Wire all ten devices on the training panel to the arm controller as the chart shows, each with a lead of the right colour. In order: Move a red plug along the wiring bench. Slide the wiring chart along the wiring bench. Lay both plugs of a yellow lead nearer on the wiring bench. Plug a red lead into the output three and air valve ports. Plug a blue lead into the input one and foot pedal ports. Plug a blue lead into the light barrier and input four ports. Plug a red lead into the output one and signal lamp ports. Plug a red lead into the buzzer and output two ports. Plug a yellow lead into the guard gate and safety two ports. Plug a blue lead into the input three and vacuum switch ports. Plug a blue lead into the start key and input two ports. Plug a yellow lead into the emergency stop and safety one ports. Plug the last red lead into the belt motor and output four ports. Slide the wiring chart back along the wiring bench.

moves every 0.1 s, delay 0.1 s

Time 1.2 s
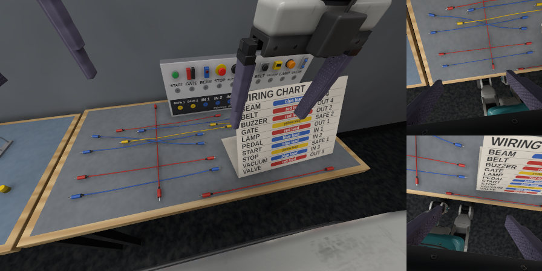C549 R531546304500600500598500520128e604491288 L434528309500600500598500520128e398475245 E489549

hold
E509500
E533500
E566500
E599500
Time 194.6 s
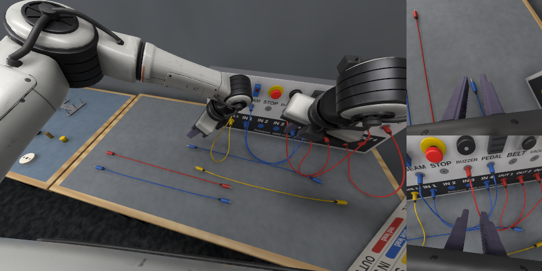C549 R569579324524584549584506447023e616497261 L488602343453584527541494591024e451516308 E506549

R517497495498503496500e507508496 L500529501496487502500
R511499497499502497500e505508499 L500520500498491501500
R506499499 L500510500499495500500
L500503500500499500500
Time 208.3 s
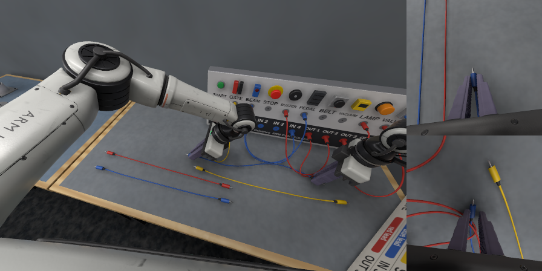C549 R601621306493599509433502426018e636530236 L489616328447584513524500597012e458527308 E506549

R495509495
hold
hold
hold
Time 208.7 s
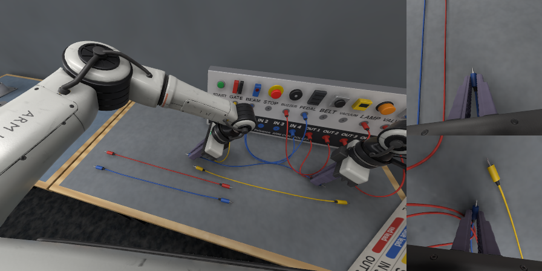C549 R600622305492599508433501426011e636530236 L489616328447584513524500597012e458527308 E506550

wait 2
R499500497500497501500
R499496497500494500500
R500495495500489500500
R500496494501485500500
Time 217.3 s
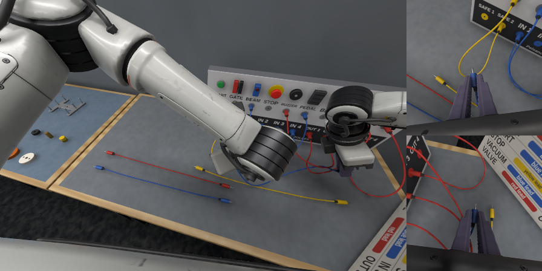C549 R607598302553584492485500401011e624515260 L520594317499583556592479532012e457508304 E506549

R502485505500483500500 L523490502502512492500
R501486505499483500500 L524491503502512492500
R501487505499482500500 L524491505501512492500
R502488505500482500500e508498481 L523491506500512492500
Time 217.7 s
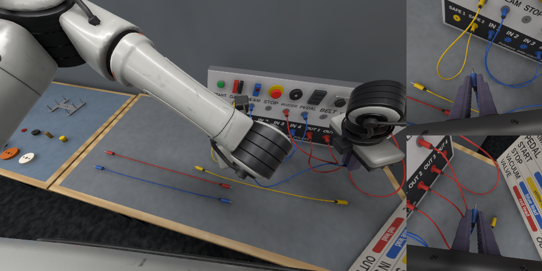C549 R608591304553584506512500401011e627514254 L531590318519580557594468514012e454507305 E506550

R502489505500482501500 L523491507500512492500
R501490506500482501500 L523492508500512492500
R501491506500482500500 L522493510500511492500
R500491506500482500500 L522493511500511492500
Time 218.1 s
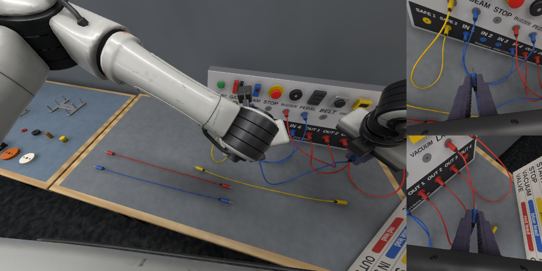C549 R608586306549585520539500408011e631515244 L541586321538576552590457497012e448509306 E506549

R500491505500482500500 L521493512499512492500
R501492505500483500500 L519493512499511492500
R501492506500483500500 L514495509499508493500
R501493506499482501500 L510496506500506496500
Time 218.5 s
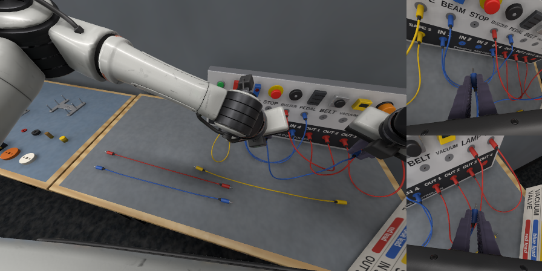C549 R609582309541585533562500422011e635519235 L550583326555571544583447483012e442513308 E506549

R501494506499482501500 L505497503500503498500
R501494507500482500500
R501495507500482500500
R502497507500482500500
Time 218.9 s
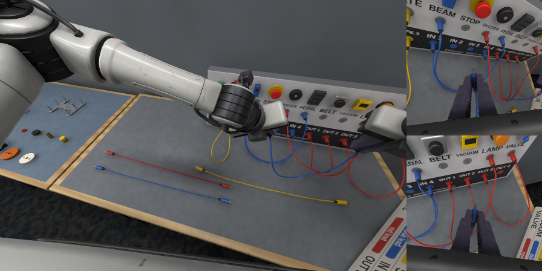C549 R609580312530586542581500442011e636525226 L553582328560569540580443479012e440514308 E506549

R502498508500482500500
R502499509500483500500
R502499507500486500500
R501499504500490500500
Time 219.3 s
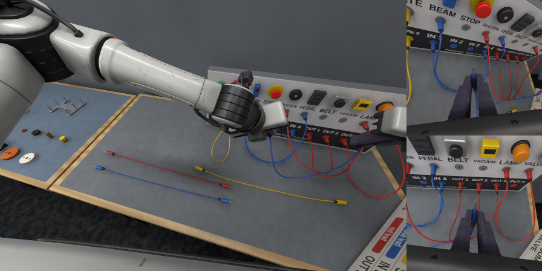C549 R610579315518586548594500465011e637530219 L552582328560569540580443479012e441514308 E506549

R501500502
R500500501500499500500
hold
hold
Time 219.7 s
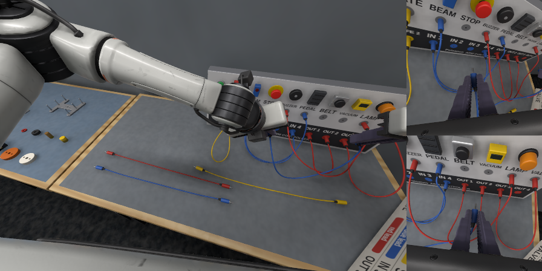C549 R610578316513586550597500474011e637531218 L552582328560569540580443479012e441514308 E506549

R506506505 L499497511
R513512512 L500497520
R518514518 L512514521
R519513521500499500500 L526534516
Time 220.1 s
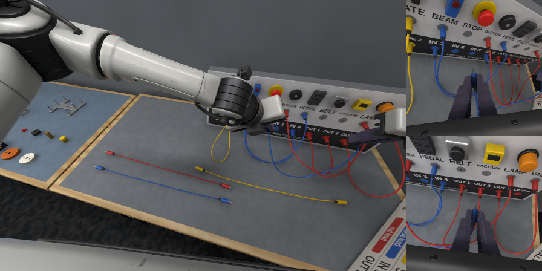C549 R614582320513586549597500474011e637531219 L553582333560569540580443479012e440514308 E506550

R517510523 L533543514e535532502
R513506523 L533543514e538530498
R508503521 L533540516
R505503518 L532535519
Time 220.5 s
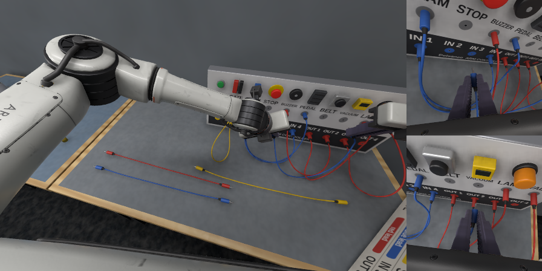C549 R620585330513586549597500475011e637527225 L567599340560570540580444479012e454524309 E506550

R505502517e498489514 L524525521
R504502514 L515515520
R502500508 L506507513
L502502504
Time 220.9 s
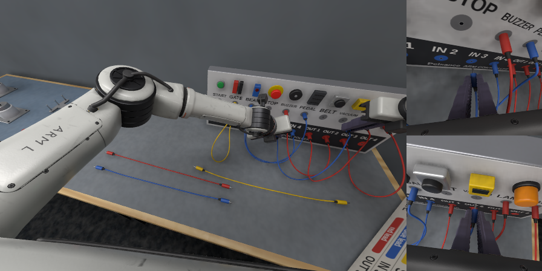C549 R622587336513586549597500475011e636524231 L576610348560570540580444479012e467535306 E506549

hold
hold
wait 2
R500500502 L500500501
R501499504 L501500504
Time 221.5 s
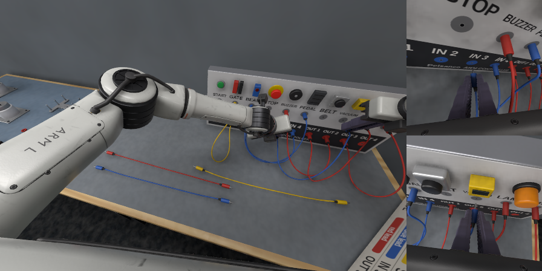C549 R622586336513586550597500475011e636524231 L576610349560569540580443479012e467535305 E506550

R501499505 L501500506
R501500505 L501500505
R501500505 L502500505
R501499506 L502500506
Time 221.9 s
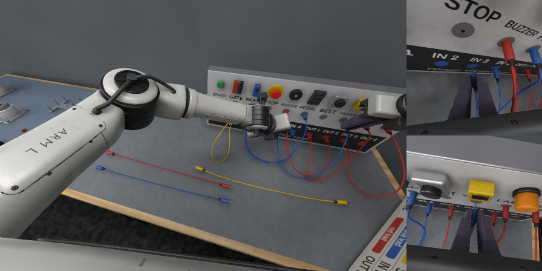C549 R623586338513586549597500475011e635523233 L576610351560569540580443479012e468536305 E506550

R501499506 L501500505
R502500506 L501500507
R502500507 L502500508
R502500507 L501500508
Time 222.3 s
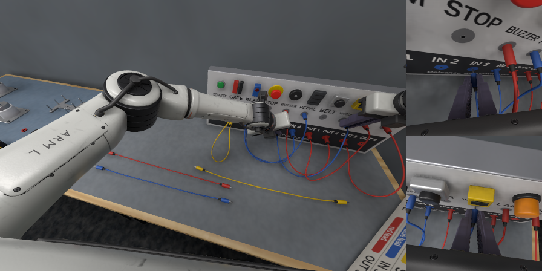C549 R623586341513586549597500475011e635522236 L577609353560570540580444479012e470537305 E506549

R501500507 L500500509
R501500508 L500501510
R502500509 L499501512
R502500510 L499501513
